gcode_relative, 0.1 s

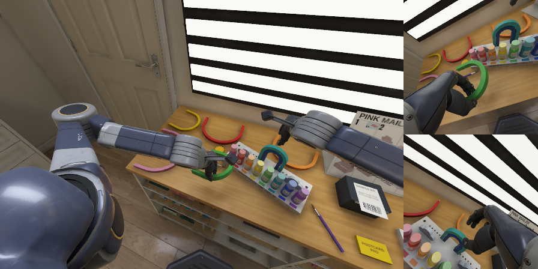R 574 -82 239, 19 6 -98, 98 -11 19, 32, tips 15 23 124, 23 70 126, 7 70 125, -10 40 66, -21 39 60. L 379 113 146, -15 -21 -97, -97 -15 18, 9, tips 15 -36 123, 23 -60 125, 7 -60 124, -10 -43 56, -22 -42 51. Base. Camera 107 33 650, 64 28 -72, 40 -92 0

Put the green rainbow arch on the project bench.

T1 G91 G1 X8.8 Y-3.9 Z-10.7 A-0.5 B2.2 C-2.6 S31.7
T2 G91 G1 X-3.0 Y-16.6 Z-14.5 A2.3 B-1.1 C3.0 S0.0
